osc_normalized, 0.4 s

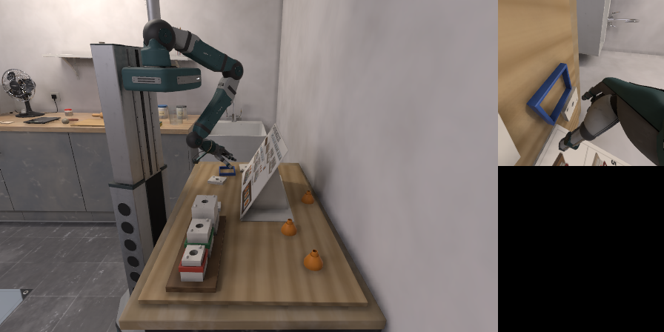R 267 224 71, 77 10 -63, -12 99 2, 62, tips 14 -6 125, 15 100 126, 6 44 74. Base. Camera 626 -952 528, -21 91 -36, 97 24 2

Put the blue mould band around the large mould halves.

[-0.036, 0.081, -0.058, -0.022, -0.042, 0.092, -0.30, 0.000, 0.000, 0.000, 0.000, 0.000, 0.000, 0.000, 0.000, 0.000, 0.000, 0.000, 0.000]
